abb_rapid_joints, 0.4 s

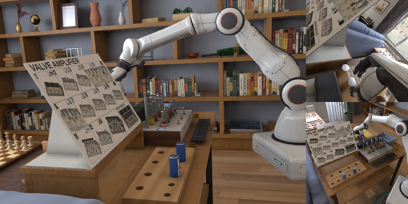R joints 27 35 72 18 59 -78, 750 -226 892, 0 0 -100, 95 32 0, 45, tips 22 33 176, 34 99 178, 9 99 178, -14 57 93, -30 55 84. Torso joints 377. Base. Camera 700 1028 1178, -10 -98 -20, -99 12 -6
MoveAbsJ [26.9,34.7,72.3,18.2,58.9,-78.0], vmax, fine, tool0;
g_MoveTo 44.6;
Set_thumb [21.6,33.2,176.2];
Set_index [33.9,99.1,178.2];
Set_middle [8.6,99.2,177.9];
Set_ring [-13.8,56.7,93.5];
Set_little [-30.5,55.4,84.3];
Set_torso [377.1];
Set_base [0.0,0.0,0.0];

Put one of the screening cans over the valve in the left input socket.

MoveAbsJ [26.8,35.0,72.4,18.6,58.3,-78.0], vmax, fine, tool0;
Set_thumb [21.8,33.2,176.2];
Set_middle [8.5,98.9,177.9];
Set_ring [-14.0,57.3,92.9];
Set_little [-30.3,55.4,84.4];
